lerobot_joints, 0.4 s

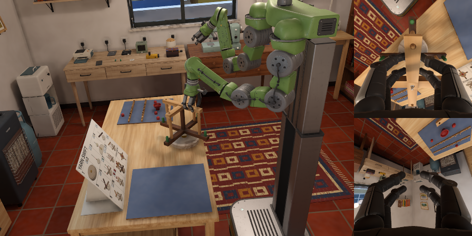R joints 67 22 32 107 133 157 12, 355 -647 472, 54 -47 -70, 65 76 0, 30, tips 18 -23 146, 18 23 146, -18 23 147, -18 -23 147. L joints -42 2 65 49 125 142 36, 446 -134 247, 7 -7 -99, 66 75 -1, 23, tips 19 19 146, 18 -20 146, -18 -20 146, -18 19 146. Torso joints 833. Base. Camera 530 1345 1032, 0 -87 -50, -100 4 -7
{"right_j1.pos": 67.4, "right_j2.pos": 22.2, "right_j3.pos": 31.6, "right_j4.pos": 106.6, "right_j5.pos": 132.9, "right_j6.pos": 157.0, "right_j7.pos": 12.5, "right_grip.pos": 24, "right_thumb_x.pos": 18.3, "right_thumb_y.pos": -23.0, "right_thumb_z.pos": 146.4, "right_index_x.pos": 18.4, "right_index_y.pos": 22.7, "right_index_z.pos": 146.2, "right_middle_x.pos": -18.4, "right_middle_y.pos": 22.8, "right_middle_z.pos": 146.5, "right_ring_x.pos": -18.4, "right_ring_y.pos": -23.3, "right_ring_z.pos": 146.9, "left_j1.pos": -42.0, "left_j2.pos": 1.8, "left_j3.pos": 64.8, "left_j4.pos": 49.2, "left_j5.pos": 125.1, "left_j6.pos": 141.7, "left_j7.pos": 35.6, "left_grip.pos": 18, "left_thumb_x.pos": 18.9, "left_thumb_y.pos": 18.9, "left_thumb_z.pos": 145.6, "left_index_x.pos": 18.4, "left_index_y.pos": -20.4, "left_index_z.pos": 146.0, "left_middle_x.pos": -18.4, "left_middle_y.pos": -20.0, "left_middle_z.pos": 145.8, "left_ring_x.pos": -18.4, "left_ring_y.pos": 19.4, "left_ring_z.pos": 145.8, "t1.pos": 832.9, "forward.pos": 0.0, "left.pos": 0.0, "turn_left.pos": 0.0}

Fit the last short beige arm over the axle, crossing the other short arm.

{"right_j1.pos": 67.4, "right_j2.pos": 22.2, "right_j3.pos": 31.6, "right_j4.pos": 106.6, "right_j5.pos": 132.9, "right_j6.pos": 157.0, "right_j7.pos": 12.5, "right_grip.pos": 23, "right_thumb_x.pos": 18.3, "right_thumb_y.pos": -22.6, "right_thumb_z.pos": 146.5, "right_index_x.pos": 18.4, "right_index_y.pos": 22.7, "right_index_z.pos": 146.1, "right_middle_x.pos": -18.4, "right_middle_y.pos": 22.0, "right_middle_z.pos": 146.3, "right_ring_x.pos": -18.4, "right_ring_y.pos": -23.4, "right_ring_z.pos": 146.9, "left_j1.pos": -42.2, "left_j2.pos": 2.2, "left_j3.pos": 64.4, "left_j4.pos": 49.1, "left_j5.pos": 125.0, "left_j6.pos": 141.8, "left_j7.pos": 36.5, "left_grip.pos": 7, "left_thumb_x.pos": 18.8, "left_thumb_y.pos": -6.8, "left_thumb_z.pos": 133.0, "left_index_x.pos": 19.4, "left_index_y.pos": 17.6, "left_index_z.pos": 125.0, "left_middle_x.pos": -17.9, "left_middle_y.pos": 15.5, "left_middle_z.pos": 127.3, "left_ring_x.pos": -17.9, "left_ring_y.pos": -15.1, "left_ring_z.pos": 128.3, "t1.pos": 832.9, "forward.pos": -0.1, "left.pos": 0.0, "turn_left.pos": 0.0}
